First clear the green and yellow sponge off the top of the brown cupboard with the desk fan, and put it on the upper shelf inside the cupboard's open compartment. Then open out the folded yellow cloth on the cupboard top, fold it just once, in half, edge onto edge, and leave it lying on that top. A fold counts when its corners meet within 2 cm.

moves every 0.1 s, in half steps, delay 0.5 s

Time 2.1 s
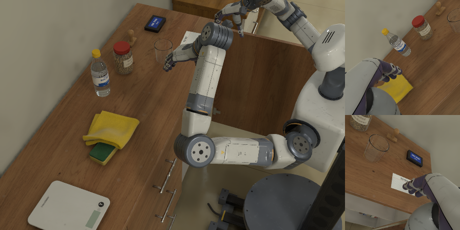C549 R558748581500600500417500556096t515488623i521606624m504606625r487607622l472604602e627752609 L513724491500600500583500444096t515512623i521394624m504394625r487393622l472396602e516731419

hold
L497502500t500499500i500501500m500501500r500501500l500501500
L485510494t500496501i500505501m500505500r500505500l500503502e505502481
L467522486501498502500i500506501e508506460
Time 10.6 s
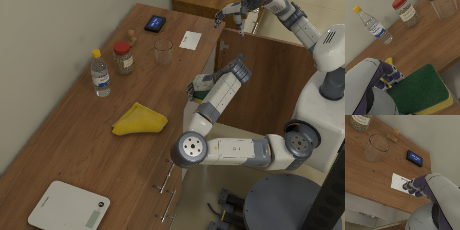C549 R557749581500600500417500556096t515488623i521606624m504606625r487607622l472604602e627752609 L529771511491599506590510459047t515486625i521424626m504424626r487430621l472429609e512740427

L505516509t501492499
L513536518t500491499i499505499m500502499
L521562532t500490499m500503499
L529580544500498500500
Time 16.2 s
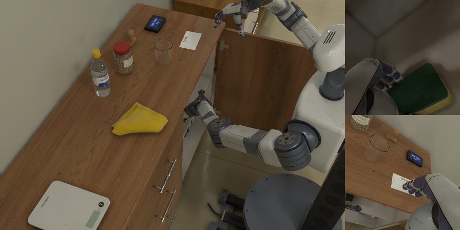C549 R557749581500600500417500556096t515488623i521606624m504606625r487607622l472604602e627752609 L503884573486599504597515479046t515485625i521424626m504424626r487431622l472430609e548803492

Lt500514499i500486499m500486499r501484499
Lt500512499i500493499m500494499
Lt500509499i500499500r500495499
Lt500507499m500501500l500499500
hold
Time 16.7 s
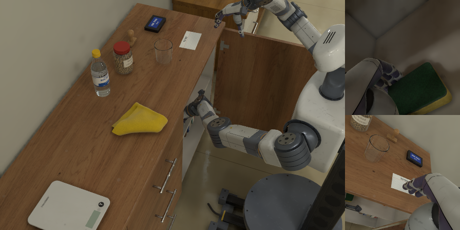C549 R557749581500600500417500556096t515488623i521606624m504606625r487607622l472604602e627752609 L503884573485599504597515480066t515493625i521412626m504411626r487413623l472411609e547803492

Lt500502500
R503500500 L502492499t500501500
R507502499e511496504 L502472499t500499500
R513504497501500502500e522492508 L510452497t500497500
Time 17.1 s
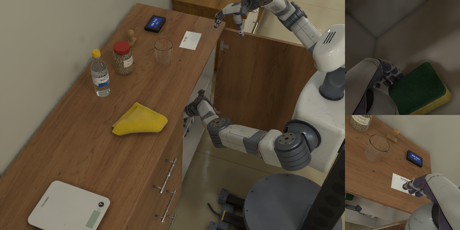C549 R557749581500600500417500556096t515488623i521606624m504606625r487607622l472604602e627752609 L503884573486599504597515480083t515504624i521405625m504405625r488405622l472405607e547803492

R519504495e525490508 L535442489t500496500
R525506492503502503500e532488510 L566446476e459502454
R532508492e540484511 L591458463e469518447
R536510491503502503500e549480512 L605468454499504498500e478522451
R542510491503502503500e554480512 L610470450497508500500e480514457
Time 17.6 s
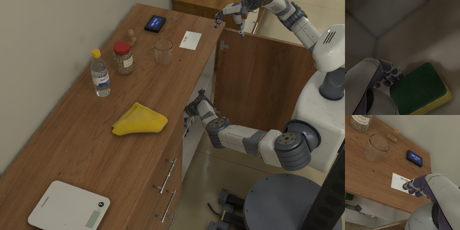C549 R558749581500600500417500556096t515488623i521606624m504606625r487607622l472604602e629752609 L503881573485599504597515480084t515504624i521406625m504406625r488405622l472404607e543802489

R545512489503502503500e557480510 L607466450497512500500e482508463
R548512489501502504500e559480508 L606462449497514497500e484506469
R548510489501502504500e559480505 L598450449497514497500e484500474
R548512489503502503500e558480504 L586432450497514497500e479490478
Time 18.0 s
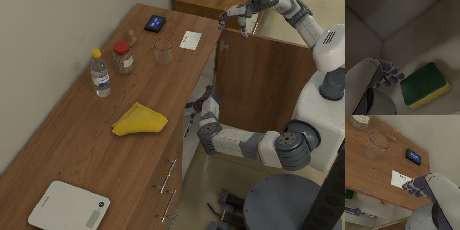C549 R563750580498600502418498557096t515488623i521606624m504606625r487607622l472604602e636749611 L516871568485599504597515479080t515501624i521406625m504406625r488405622l472404607e536804480

R544510490503502503500e555480501 L563414453499512498500e470468486
R538510489503502503500e553480498 L537398457499512496500e463454484
R533508493503502503500e546484499 L515388462499510496500e458446483
R528508493501502502500 L500380466499510496500e461446481
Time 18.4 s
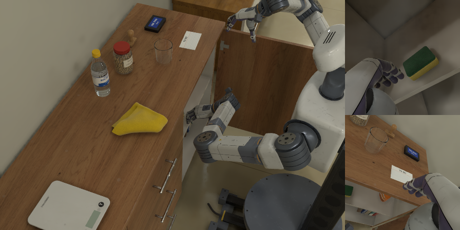C549 R572753578495600503419494558096t515488623i521606624m504606625r487607622l472604602e647745613 L537864558486599505595515472080t515501624i521406625m504406625r488405622l472404607e533805473

R523506494501502502500 L493380470497510497500e463444481
R517504496 L489380471499510498500e466442481
R512502498 L489380471499510498500e465428483
L490380472500510497500e460396484
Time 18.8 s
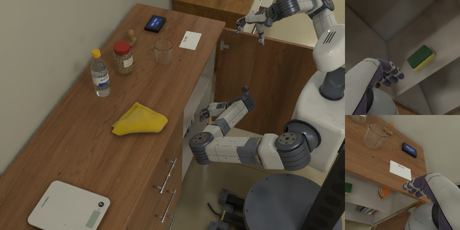C549 R580755575493600506420491559096t515488623i521606624m504606625r487607622l472604602e658741613 L548844548488599506592513463080t515501624i521406625m504406625r488405622l472404607e526797470

R502500499 L489378471499510496500e462370479
L489378471499510496500e467352473
Re501502502 L490380469499508498500e475348464
L490380469499508498500e489352455
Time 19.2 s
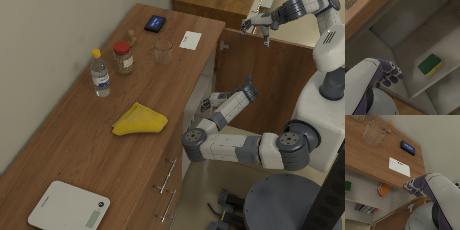C549 R584756575492599506420490560096t515488623i521606624m504606625r487607622l472604602e661742613 L547824543489599506590512458080t515501624i521406625m504406625r488405622l472404607e520786466

L491378471500508497500e498360444
L491388471499510496500e505388441
L492398475500508497500e506422448
L492418481500506497500e506450461
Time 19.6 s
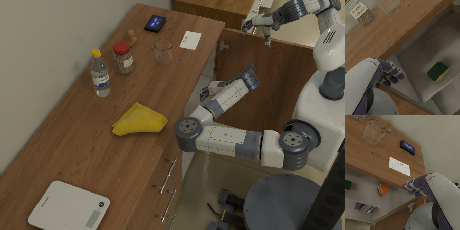C549 R584756574492599506420490560096t515488623i521606624m504606625r487607622l472604602e661742613 L545801537492599507587511452080t515501624i521406625m504406625r488405622l472404607e513760461

L495450488499504498500
L496476495
hold
hold
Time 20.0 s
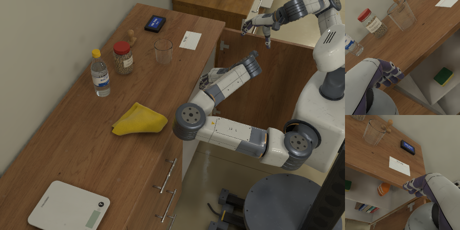C549 R584756574492599506420490560096t515488623i521606624m504606625r487607622l472604602e661741613 L543779532494600507584509447080t515501624i521406625m504406625r488405622l472404607e513737450

hold
B502501503
B507502513
B515504529
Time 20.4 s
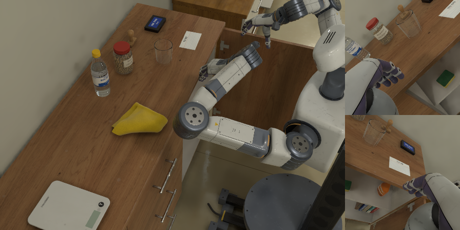C549 R584756574492599506420490560096t515488623i521606624m504606625r487607622l472604602e661741613 L542770530495600507583508445080t515501624i521406625m504406625r488405622l472404607e514734447

R496502501500500500500 B525505546
B533506559
B539507569
B541505574
B542502575
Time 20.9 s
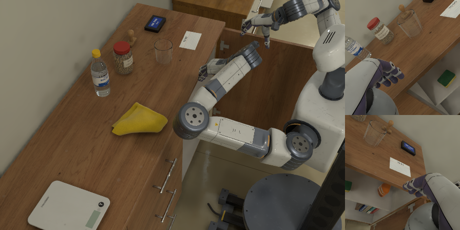C549 R581755574492599506419490558096t515488623i521606624m504606625r487607622l472604602e653741614 L540770528494600507585509447080t515501624i521406625m504406625r488405622l472404607e512734444

B540501572
B536499565
B529497554
B522497541
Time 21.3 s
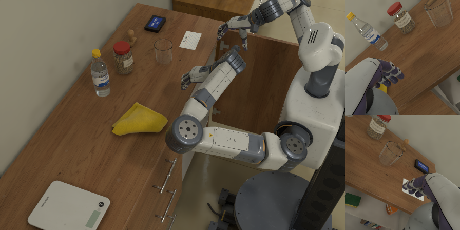C549 R546756566491599504409490541096t515488623i521606624m504606625r487607622l472604602e613742620 L515770513493600506593508465080t515501624i521406625m504406625r488405622l472404607e506734427

B513498524
hold
hold
hold
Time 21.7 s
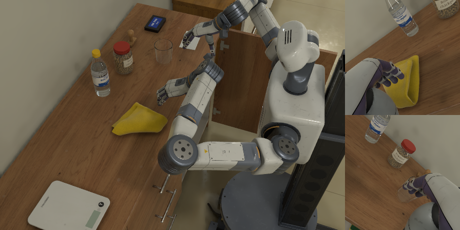C549 R520756556491600503404490525096t515488623i521606624m504606625r487607622l472604602e573742621 L498770499492600505598508481080t515501624i521406625m504406625r488405622l472404607e504734411

hold
hold
hold
hold
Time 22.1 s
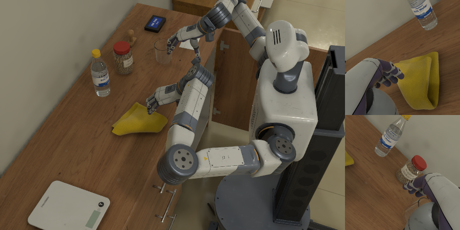C549 R511756552490600502402490519096t515488623i521606624m504606625r487607622l472604602e564742621 L493770494492600504599508487080t515501624i521406625m504406625r488405622l472404607e504734407

R500500500500498500500t500503501i500497501m500496500r500497500l500498501 L498500501500508500500t500494500i500504500m500504500r500503500l500503501
R494502499500496500500t500511501i500488501m500488500r500488500l500491505 L494502502500516500500t500485500i500512500m500512500r500512500l501511502
R492504499500492500500t500512501m500488500r500488500l500492504 L489504506500526500500i500512500m500512500
R490504498502490499500t500513500i500488500m500488500r500489500l500493503 L488504507497534500500t500487500i500512500m500512500r500511500l500515501
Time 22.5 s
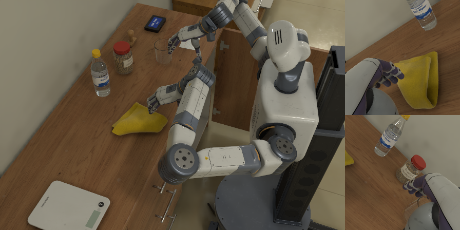C549 R512756552490599502402490519096t515488623i521606624m504606625r487607622l472604602e564742621 L494770494492600504599508487080t515501624i521406625m504406625r488405622l472404607e504734408

R489506499500486497500t500511500i500490500m500488500r500488500l501489503 L486504509497538500500t500489500i500512500m500512500r500512500l500512500
R487506500500484497500t500512500i500488500m500488500r500488500l500487502 L485504507499542498500t500500501i500501500m499500500r500506500l500504500
R484508500499482498500t500514500i500489500m500488500r500488500l500488500 L485506507499542498500t500496500i500502500m500501500r500506500l500502500
R484508500500482500500t500512500i500489500m500488500r500488500 L485506507499542498500t500498500i500504500m500505500r500504500l500502500
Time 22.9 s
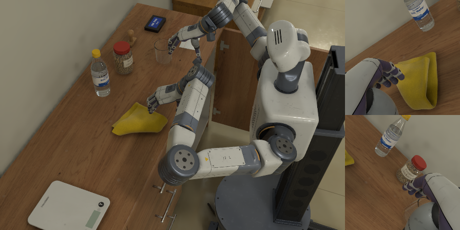C549 R511756552490599502402490518088t515495625i521597626m504599625r488599622l472599605e564742621 L493770494492600504598508481064t515492624i521413625m504413625r488412622l473412609e504736405

R483508498502482499500t500505500i500498500m500497500r500494500 L486506509497542500500t500496500i500505500m500505500
R483508498502482499500t501509499i500493499m500497499r500494500l500496500 L485504510500542500500t500497500i500505500m500505500
R483508498500480497500t500502500i500496500m500496500 L486504509500542500500t500497500i500502500m500500499e504518483
R483508498500480497500i500498500m500498500 L486506509499542498500t500492499i500504500m500502500
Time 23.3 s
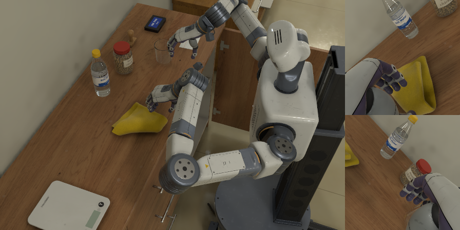C549 R509757552491600502401491508059t515509625i521583626m504584625r488584622l473583611e565744622 L491771496494600505589507456045t515483624i521423625m504422625r488424622l473423609e505741400

R483508498500480497500t501517496i500491498m500494499 L486506509497542500500t500498500i500501500m500501500
R483508498499482498500t500501500i500499500m500499500 L485506510499542498500t500495499i500503499m500502500
R483510498500480497500t501512497i500493499m500496499 L484504508500542500500t500503500i500498500m500501500
R484508500500480497500t499491502i500504501m500501501 L485504510500542500500i500498500
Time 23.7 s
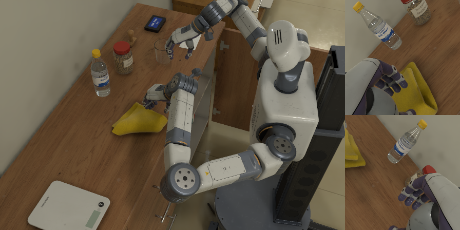C549 R506759552492600501400492494038t516521624i521574625m504575625r488574622l473576609e566747622 L488772498496600505571506430036t515479624i521428625m504427625r488428622l473426609e506745397

R485508497502480499500 L485506510498542501500t500504501
R485508497500482500500i500504501 L485508510497542500500
R483508498499482498500 L486508512499542498500
R483508498500480497500t500499500 L486508512500542500500
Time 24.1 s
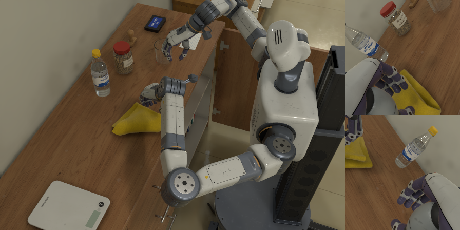C549 R502760552494600500402494481028t516528623i521570625m504572625r488573622l473575609e566749623 L485773499498600504549505413029t515474624i521431625m504429625r488428622l473426609e505749397

R483508498500480497500 L485510513500542500500
R483508498502480499500 L483510511500542500500
R484508500500482497500 L483512511500542500500
R483508498500480497500e493504498 L485510513500542500500e488512536
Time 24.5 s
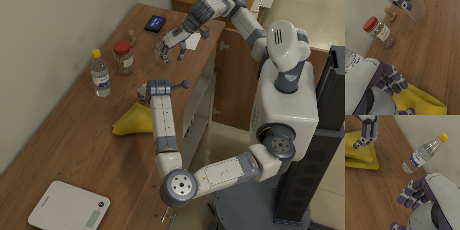C549 R500762551495600500405495470036t515522625i521572625m504572625r488573622l473575609e565751622 L483774501499600504526504404034t515478624i521429625m504429625r488428622l473426609e503753400

R483508498500480497500 L485510513500542500500e486510543
R483508498500482500500 L485510513500542500500e486508543
R486510499502482499500 L485510513502542499500e489510546
R486508499500484497500 L485512513502542499500e490506547
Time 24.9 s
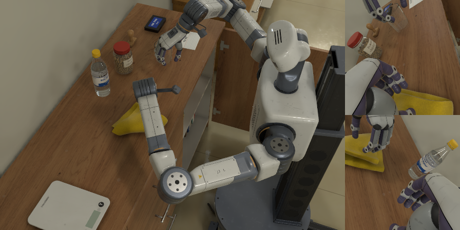C549 R496764551497600500410497456036t515521624i521572626m504572625r488573622l473575609e563752622 L479776504500600504495504400034t515478625i521429625m504429625r488428622l473426609e501757406

R489506499500486497500 L485510513500542500500
R490504501499490498500 L486510514501538502500
R493504501500492500500 L489506512501530502500
R494502499500494500500 L492506506500522500500
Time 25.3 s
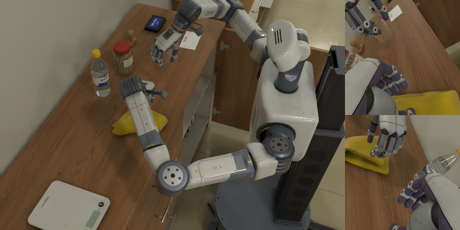C549 R494765551498600500415498447036t515521624i521572626m504572625r488573622l473575609e562753621 L477778506501600504471504404034t515478625i521429625m504429625r488428622l473426609e498759414

hold
R499500498 L498500501
hold
hold
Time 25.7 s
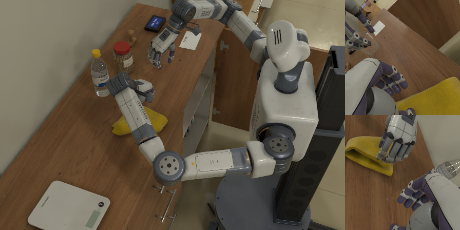C549 R491766551500600500421500439036t515521624i521572626m504572625r488573622l473575609e560754620 L474780509503600505445505417034t515478625i521429625m504429625r488428622l473426609e497760424

hold
L500514500
L500526500
L499536498
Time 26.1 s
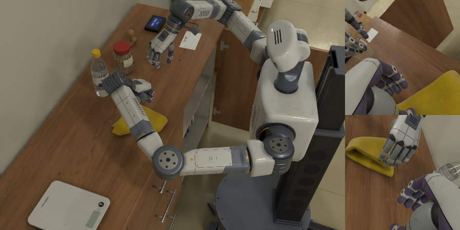C549 R491766550500600500422500438036t515521624i521572626m504572625r488573622l473575609e559754620 L473780509503600504441505420034t515478625i521429625m504429625r488428622l473426609e497759426

L499534498
L500530500
L500524500
hold
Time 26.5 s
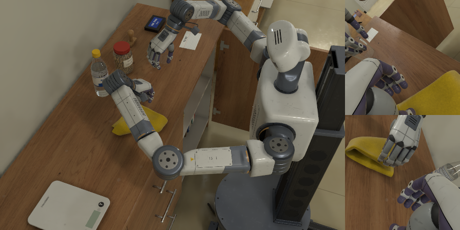C549 R491766550500600500422500438036t515521624i521572626m504572625r488573622l473575609e559754620 L473783509503600504441505419034t515478625i521429625m504429625r488428622l473426609e497761426

hold
L500502500
hold
hold
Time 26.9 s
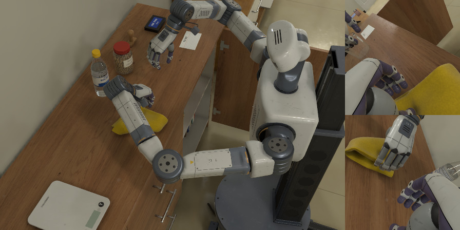C549 R491766550500600500422500438036t515521624i521572626m504572625r488573622l473575609e559754620 L473788509503600504441505419034t515478625i521429625m504429625r488428622l473426609e497764425

hold
L497502497t500494500i500505500m500504500r500505500l500505500
L495502494
L494502492i500505500m500504500r500505500l500505500
L495502494t500495500i500505500m500504500r500506500l500505500
L495502494t500495500i500505500m500504500l500505500
L495502494i500505500m500504500r500506500l500505500
L495500494t500495500i500505500m500504500r500506500l500505500
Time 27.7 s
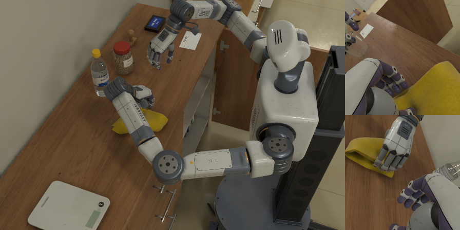C549 R491766550500600500422500438036t515521624i521572626m504572625r488573622l473575609e559754620 L473789508503600504441505419027t515474625i521432625m504432625r488431622l473430609e497764425

L496500495t500496500i500505500m500504500r500506500l500505500
Lt500496500i500505500m500505500r500506500l500505500
Lt500495500i500506500m500505500r500506500l500505500
Lt500495500i500506500m500505500r500506500l500505500
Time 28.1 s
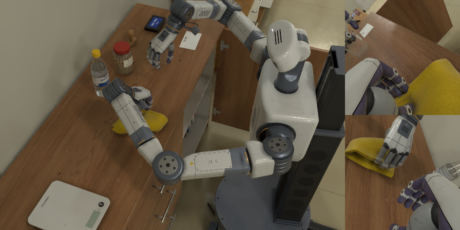C549 R491766550500600500422500438036t515521624i521572626m504572625r488573622l473575609e559754620 L472789507503600504441505419016t515468625i521438625m504436625r488437622l472435609e497764424

Lt500495500i500507500m500505500r500506499l500505500
Lt500494500i500508499m500505500r500506499l500505500
Lt500492499i500509498m500505500l500505500
L499492498t500492499m500505500r500503500l501505500
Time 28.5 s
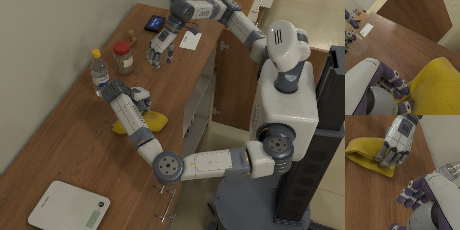C549 R491766550500600500422500438036t515521624i521572626m504572625r488573622l473575609e559754620 L471789507503600504441505419007t515464625i521443626m504442625r488445622l472442609e497764424

L496480495500502500500t500496499i499504499m500506500
L490466488t501487496i499507497m500504498e499472498
L486458480t503469487i498516493m501508495e501470494
L485456479t506455475i497522488m502513492
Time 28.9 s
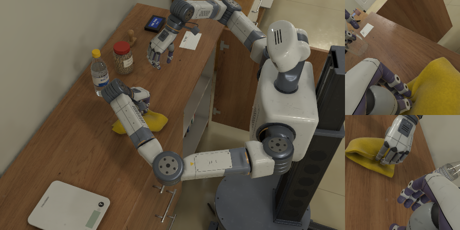C549 R491766550500600500422500438036t515521624i521572626m504572625r488573622l473575609e559754620 L471789507503600504441505419000t515462626i522448626m504447626r488452621l472448609e497764424

L487464482t508450469i498524486m502515491
L492478491
Lt507452470
Li497524486
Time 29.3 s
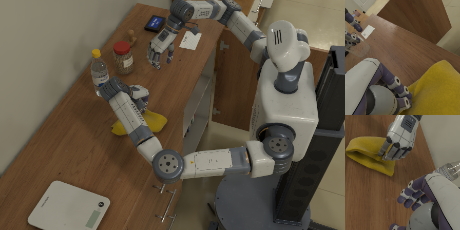C549 R491766550500600500422500438036t515521624i521572626m504572625r488573622l473575609e559754620 L470783505503600504440505420000t514460626i520453624m503447627r488453621l473451609e497760424

Lt510463474
Lt510463475
hold
Li497521488
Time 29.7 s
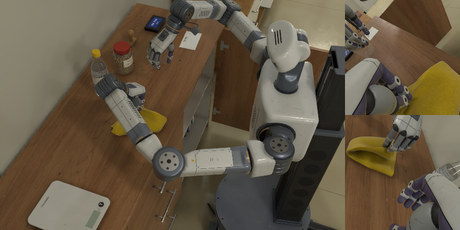C549 R491766550500600500422500438036t515521624i521572626m504572625r488573622l473575609e559754620 L468778502503600504440505420000t512449622i521455624m502448626r488453621l473451609e497758424

Lt504500499i500499500m502504498r500496500l500496500
Lt504501500i500498500
Lt504499499i499500500m502505498
Lt507475486i498513493m502511494
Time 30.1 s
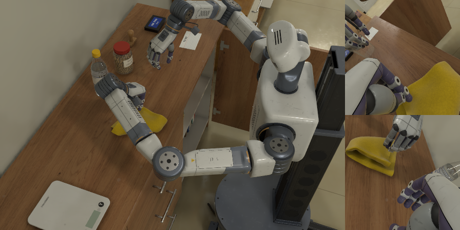C549 R491766550500600500422500438036t515521624i521572626m504572625r488573622l473575609e559754620 L468778502503600504440505420000t512448622i521455624m502447626r488453621l473451609e497758424

Lt508471483i498516492m501513493
Lt507475486i498513493m501512494
Lt508473484i498513493m501513493
Lt507479489i498510495m503511495
Lt507475486i498511494m502512494
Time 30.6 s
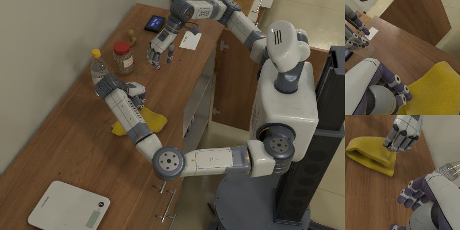C549 R491766550500600500422500438036t515521624i521572626m504572625r488573622l473575609e559754620 L468778502503600504440505420000t512450622i521454624m504446627r488449621l473447609e497758424

Lt506476487
Lt506477487i497510495
Lt507476486i499511494
Lt507477487
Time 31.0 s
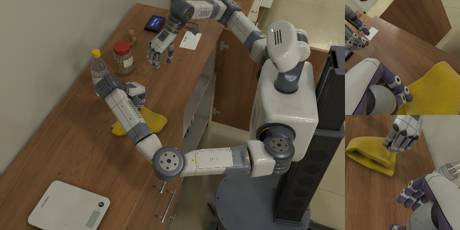C549 R491766550500600500422500438036t515521624i521572626m504572625r488573622l473575609e559754620 L468778502503600504440505420000t512449621i522456623m503447626r488449621l473447609e497758424

hold
Lt508475485i499513493
Lt508474484m501514492
hold
Lt508473484i498513493m500515492
Lt508469479i498516491m500517491
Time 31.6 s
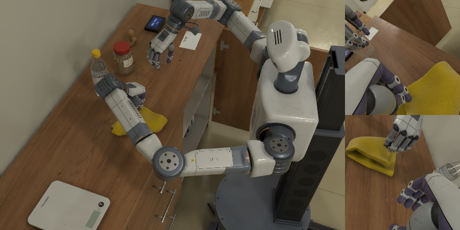C549 R491766550500600500422500438036t515521624i521572626m504572625r488573622l473575609e559754620 L468778502503600504440505420000t512448621i521456623m505445627r488449621l473447609e497758424

Lt508472482i498514492m501516492
Lt506483491i499509496m504510496
Lt506482490i499510495m504510495
Lt507483491
Lt508480488i500512494m503513493
L502504506497500503500t506484490i500508496m502511494r500498500l499498500
